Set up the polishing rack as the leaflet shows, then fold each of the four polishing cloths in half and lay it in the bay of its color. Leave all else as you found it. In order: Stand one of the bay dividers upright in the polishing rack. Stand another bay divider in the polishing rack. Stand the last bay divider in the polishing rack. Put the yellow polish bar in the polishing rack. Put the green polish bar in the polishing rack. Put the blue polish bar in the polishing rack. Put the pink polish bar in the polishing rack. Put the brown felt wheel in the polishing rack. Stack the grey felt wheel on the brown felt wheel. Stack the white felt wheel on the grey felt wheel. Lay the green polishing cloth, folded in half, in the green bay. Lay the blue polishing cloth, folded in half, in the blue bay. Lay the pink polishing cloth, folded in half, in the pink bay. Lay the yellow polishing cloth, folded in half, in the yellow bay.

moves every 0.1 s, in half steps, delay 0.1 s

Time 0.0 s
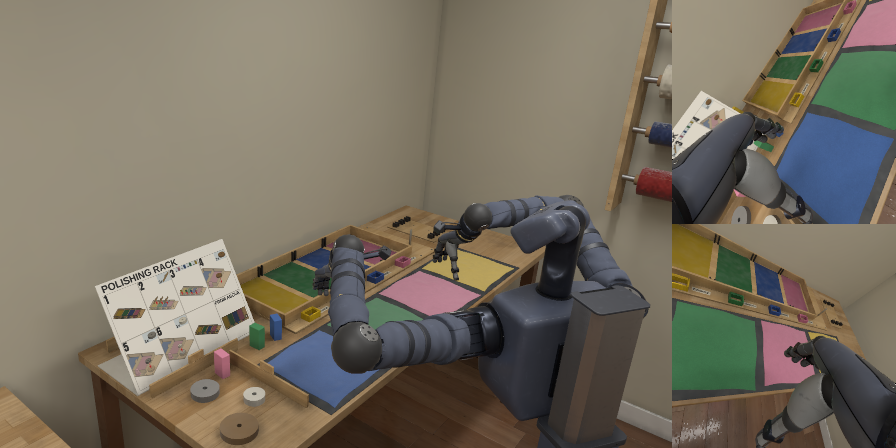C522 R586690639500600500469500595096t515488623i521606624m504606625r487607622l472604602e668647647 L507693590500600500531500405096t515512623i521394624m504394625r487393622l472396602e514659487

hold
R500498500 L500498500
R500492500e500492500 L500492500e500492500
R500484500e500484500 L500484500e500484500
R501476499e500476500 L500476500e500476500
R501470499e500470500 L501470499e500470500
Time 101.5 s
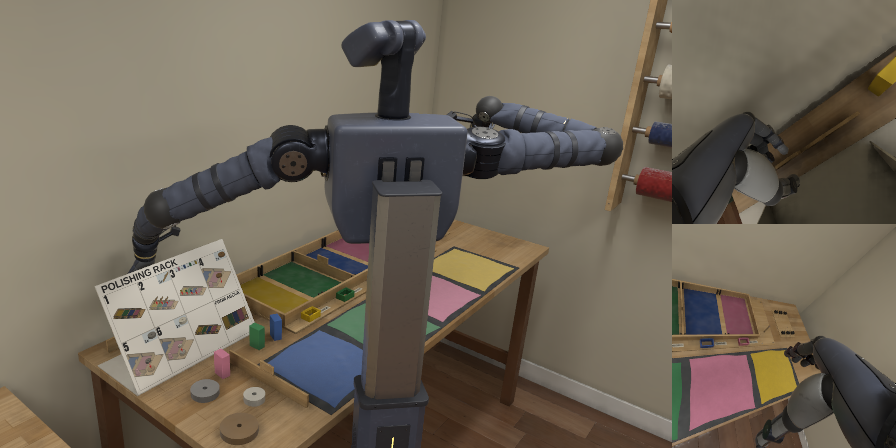C522 R600628686500600500487500599096t515488623i521606624m504606625r487607622l472604602e669591615 L372725644533591473569457441017t515476624i515431625m506456574r490460566l479461560e403629581

L501500501499500501500
hold
hold
hold
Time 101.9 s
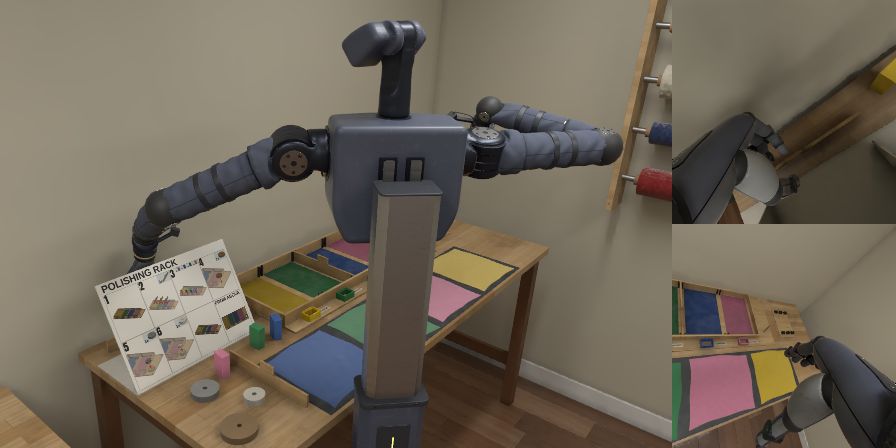C522 R601628686500600500487500599096t515488623i521606624m504606625r487607622l472604602e669591615 L372725645532591473569458441017t515476624i515431625m506456574r490460566l479461560e403629581

L497502497
L496506496
L496508496
L497508497
L494508497
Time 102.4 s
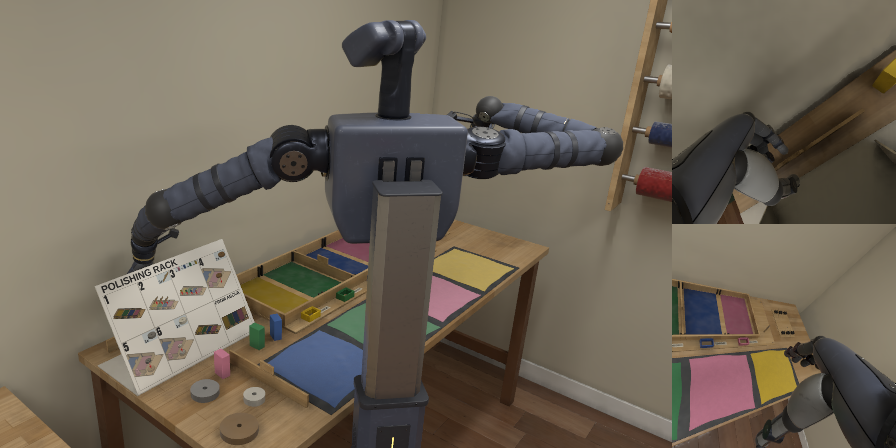C522 R601628686500600500487500599096t515488623i521606624m504606625r487607622l472604602e669591615 L371726644533591473569458441017t515476624i515431625m506456574r490460566l479461560e403630582

L496510496
L497510497500498500500
L497510497
L497510497
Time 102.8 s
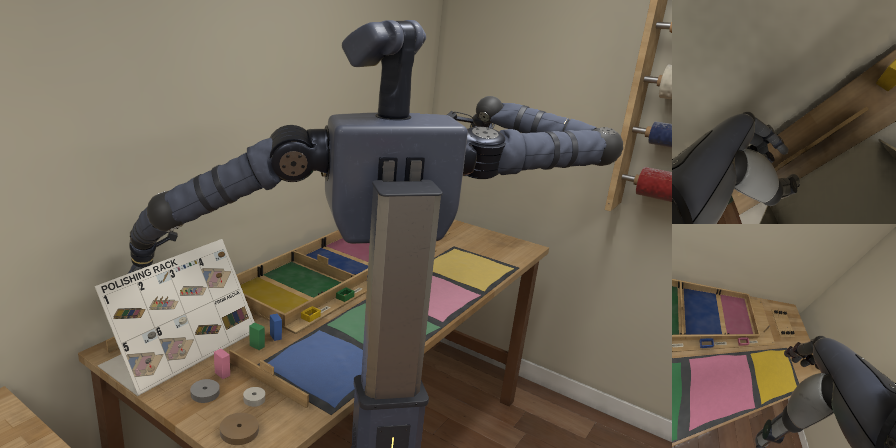C522 R601628686500600500486500599096t515488623i521606624m504606625r487607622l472604602e669591615 L370728643533591473569457442017t515476624i515431625m506456574r490460566l479461560e404632583

L497512497
L496512499
L497510500
L497510497
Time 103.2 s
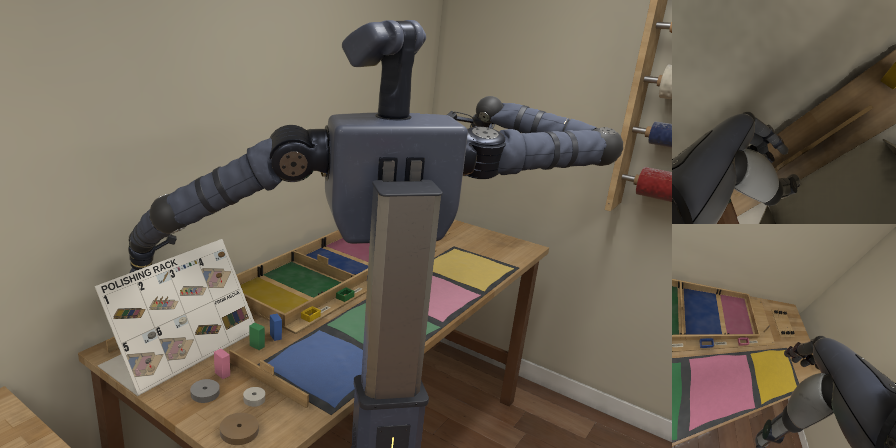C522 R601628686500600500487500599096t515488623i521606624m504606625r487607622l472604602e669591615 L369731643533591473569458442017t515476624i515431625m506456574r490460566l479461560e406634584

L497512497
L497512497
L499510499
L499510499
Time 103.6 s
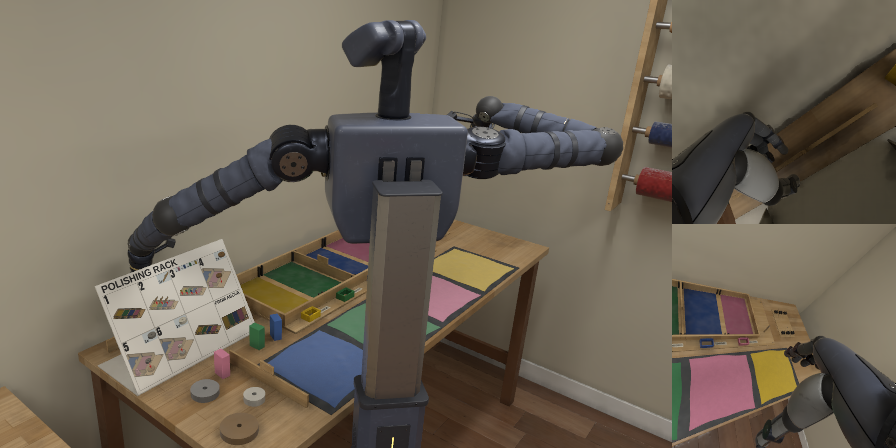C522 R601628686500600500487500599096t515488623i521606624m504606625r487607622l472604602e669591615 L369733642533591473569458442017t515476624i515431625m506456574r490460566l479461560e407636585

L499510499
L500510497
L500512497
L500512497
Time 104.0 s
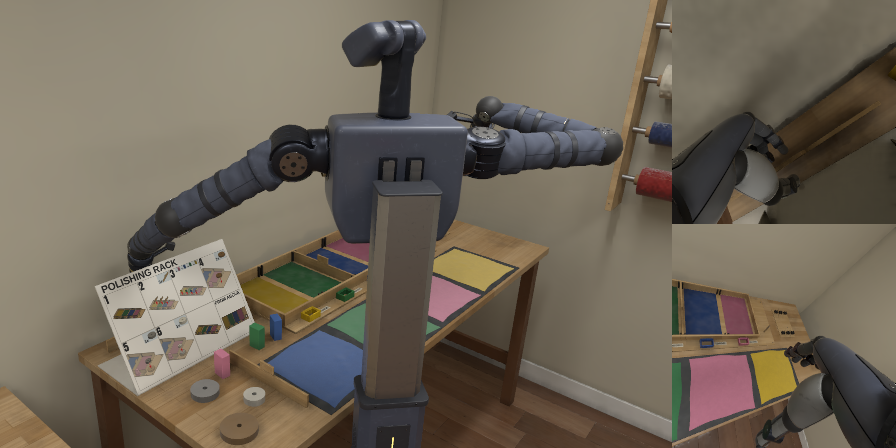C522 R601628686500600500487500599096t515488623i521606624m504606625r487607622l472604602e669591615 L368736642533591473569458442017t515476624i515431625m506456574r490460566l479461560e408637586

L499510499
hold
L500502500
hold
